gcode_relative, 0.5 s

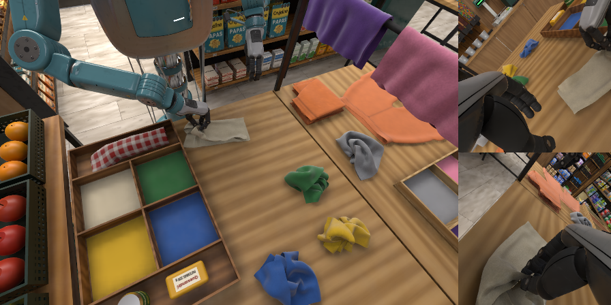R 428 1 810, 1 7 -100, 18 98 7, 0, tips 14 36 125, 22 48 125, 3 48 126. L 353 229 909, 8 -2 -100, -97 23 -8, 40, tips 15 -19 124, 21 -75 126, 4 -75 125. Base. Camera 891 -125 1379, -47 25 -85, 42 91 4

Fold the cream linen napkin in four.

T1 G91 G1 X-2.4 Y-14.2 Z-33.8 A-2.4 B0.3 C-1.0 S0.0
T2 G91 G1 X0.0 Y0.0 Z0.0 A0.0 B0.0 C0.0 S40.7
